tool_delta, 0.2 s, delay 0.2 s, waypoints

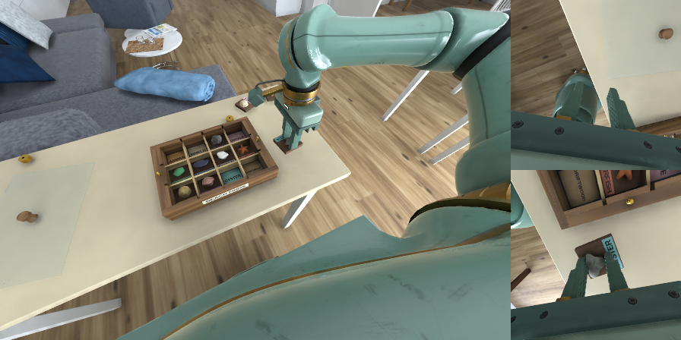R 88 336 286, 3 100 -4, -37 5 93, 27. L -466 251 -55, 1 100 0, 16 0 99, 36. Base. Camera 1229, 0 86 50, 100 0 0

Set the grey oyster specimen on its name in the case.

R521498488503496448496 L500500500 B500500500
